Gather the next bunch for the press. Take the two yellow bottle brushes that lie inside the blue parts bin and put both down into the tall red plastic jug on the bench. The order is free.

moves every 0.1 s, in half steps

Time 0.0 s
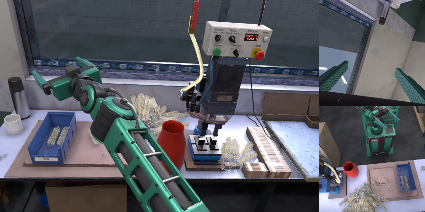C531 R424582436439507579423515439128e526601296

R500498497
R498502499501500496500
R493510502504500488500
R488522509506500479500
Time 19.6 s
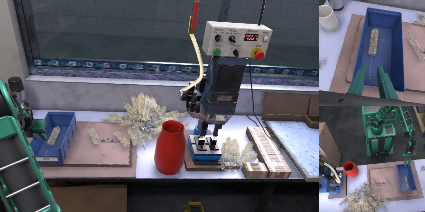C531 R375695483498585553600500504028e409575364

R500532503e462528536
R499556507
R497570508
R501580508
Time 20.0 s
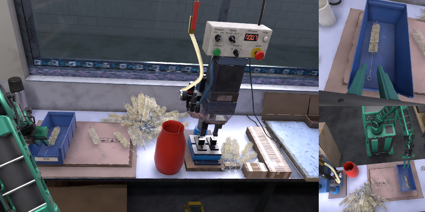C531 R375708485498585553600500504028e403579368

R499580507
R499566507
R499548504
R500532503
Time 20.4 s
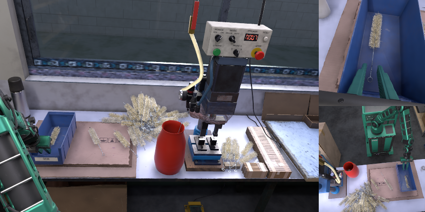C531 R375721486498585553600500504028e396585375

R499528502
R500514500
hold
hold
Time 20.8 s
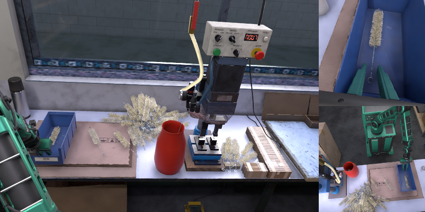C531 R374724487498585553600500505028e395588378

R500496497500500500472
hold
hold
hold
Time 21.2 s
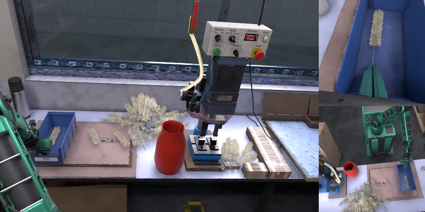C531 R374724487498585553600500505002e395587378

R501498498
hold
hold
hold
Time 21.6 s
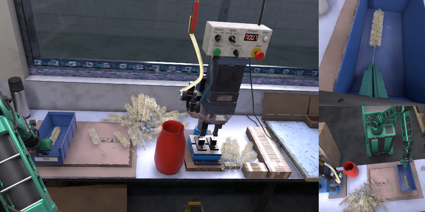C531 R375724487498585553600500505001e395587378

R499476494
R500450487
R500416480497500500500
R500400477494500498500
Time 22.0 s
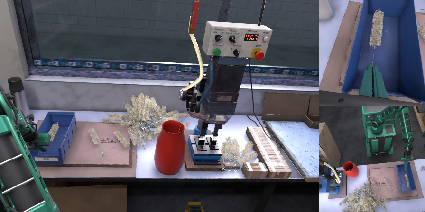C531 R375712484498585552600500505001e399583373

R501388483497500500500e531472471
R497394490502500501500
R499410494503500500500
R498436499504500498500
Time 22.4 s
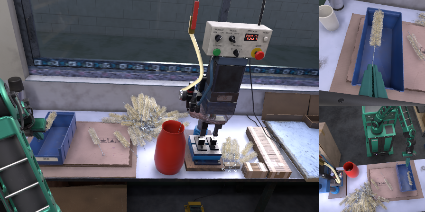C531 R375693483498585552600500505001e408575363

R500464500
hold
hold
R500498497
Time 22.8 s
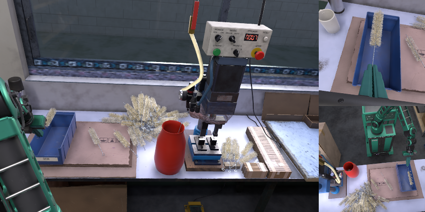C531 R375690483498585553600500505001e410574361

R502494497
R515480497501496496500
R531460496501490488500
R549436495502484481500
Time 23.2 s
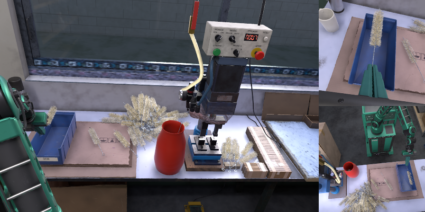C531 R379685483500584554599494510001e412573360

R566416496503480477500
R574410497503478474500
R579404496502476471500
R579406496503476470500
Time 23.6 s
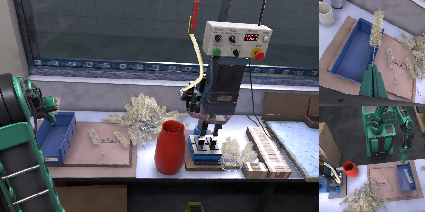C531 R394667482506583555594476525001e423568352

R582408496503476470500
R585412495502476468500
R589416496499476469500
R591420495497476468500
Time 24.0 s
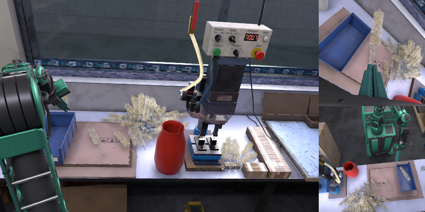C531 R412650482513581557581457541001e434565346

R593422494496478466500
R597426492494478465500
R599428494494478465500
R599434494494478465500
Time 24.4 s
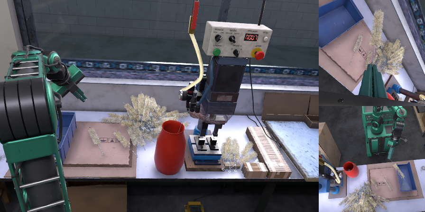C531 R432635481523579557561443555001e441563342

R599436494494476465500
R602440493492478465500
R603442492490478467500
R606446491489478466500
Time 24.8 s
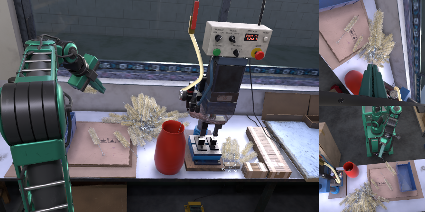C531 R453624480531577556536436567001e447563340

R610448492489478466500
R612454494489478466500
R616456492488480467500
R614462490486480469500
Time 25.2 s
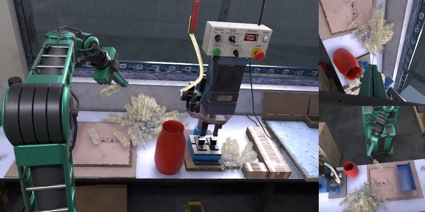C531 R477615479540574555510437577001e450563339

R613466492485482468500
R615470489485482468500
R606476491485484470500
R589480491487488477500
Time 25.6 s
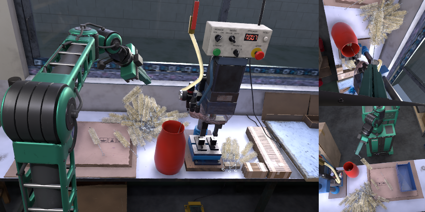C531 R500610478548571551488447584001e450563340

R558486494492490484500
R531490493496494492500
hold
R498496496501500498500
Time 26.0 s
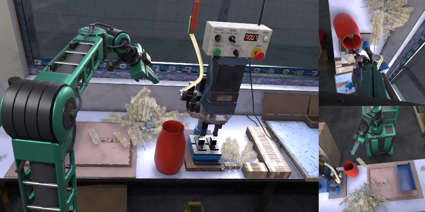C531 R506609478550570551482451585001e449563341

hold
hold
R518492494497498495500
R542486492493494489500e457506545
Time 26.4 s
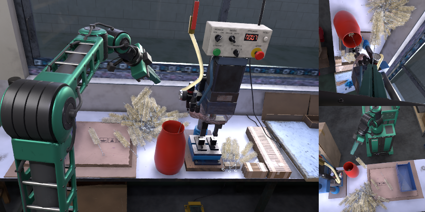C531 R509609478551569550480453586001e449563341

R572480493489490481500e455508554
R587474492486486476500
R607476490483486474500
R607482493483484474500
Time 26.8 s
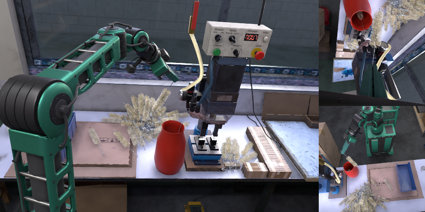C531 R528605477558567547466467588001e445564347

R588510501483482474500
R571542507480482477500
R532576515482484484500
R501596518486486489500
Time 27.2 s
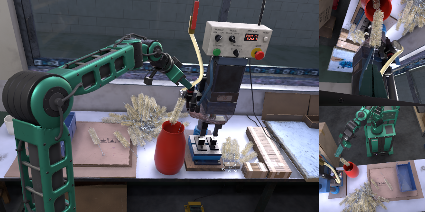C531 R540616480561565546452485586001e442566357

R480604520488486493500
R480606520489488494500
R479604517489488494500
R479606514488488496500
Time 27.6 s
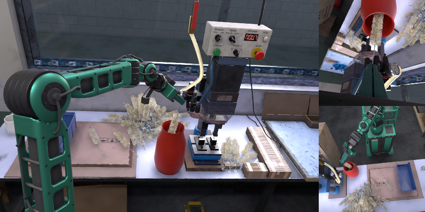C531 R536638485560566545444495583001e438568365

R485606506489490494500
R487610500489490494500
R490604497492490494500e470538581
R492598494492490494500
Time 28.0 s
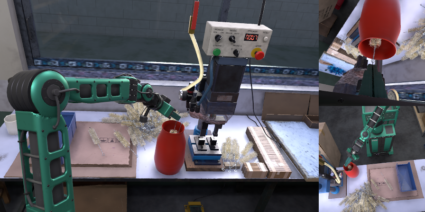C531 R534661485560566545438502579001e434572374

R494578495494492495500
R497558495
R498540496
R498532496
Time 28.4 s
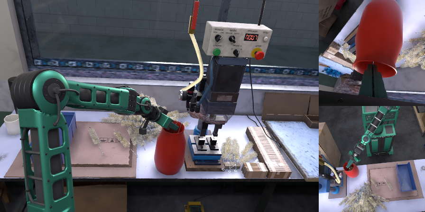C531 R534673485560567545436505577001e432576381

R498514496
R498504499
R500496497500498500500
hold
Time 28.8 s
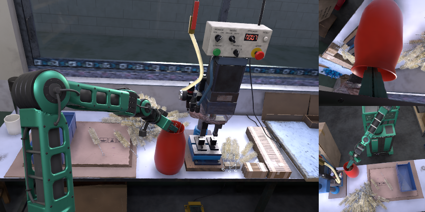C531 R533675485559567545436505576001e432576382

R500494497500500500500
hold
hold
R500496497500500500517
hold
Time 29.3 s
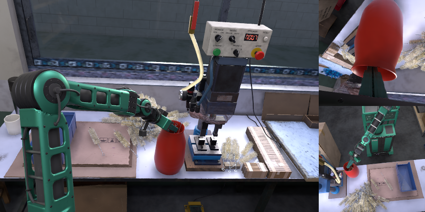C531 R533675485559567545436506577001e432576382

hold
hold
R498494496
R492480491
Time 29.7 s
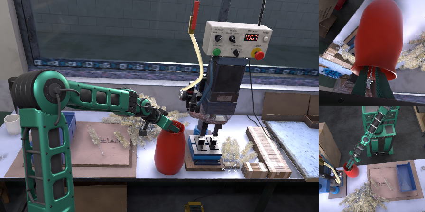C531 R533674485559567545436506577018e432576382

R482464484
R469442475
R463424469500500500540
R459412465500500500540
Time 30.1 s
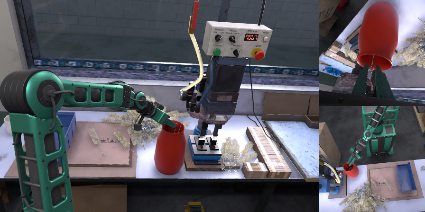C531 R527662480559567545436505576018e433571370

R460408466500500500540
R459408468501500498540
R464412472501502498540
R470428477501502498540
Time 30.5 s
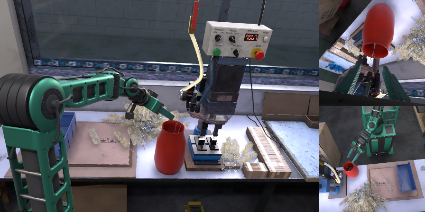C531 R519645475559567545436505577058e440565352

R481448482498500499540
R489468489498500499540
R494484495500500500531
hold
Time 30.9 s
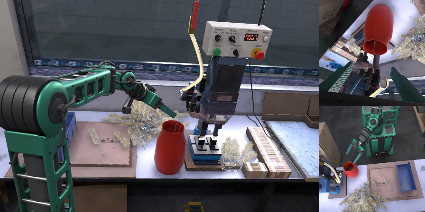C531 R518641473559567545436506576119e443564347

R499494494
hold
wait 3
R497492495501500498500
hold
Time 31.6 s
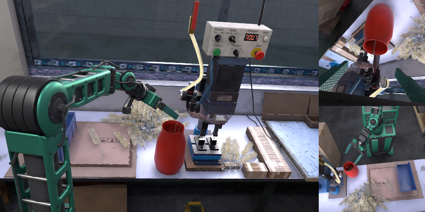C531 R518641473559567545436506576128e443564347

hold
hold
hold
hold
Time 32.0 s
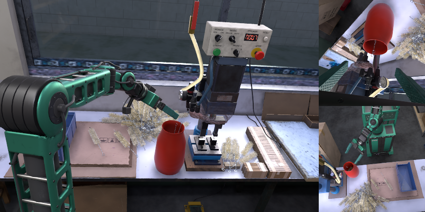C531 R518641473559567545436506576128e443564347

hold
hold
hold
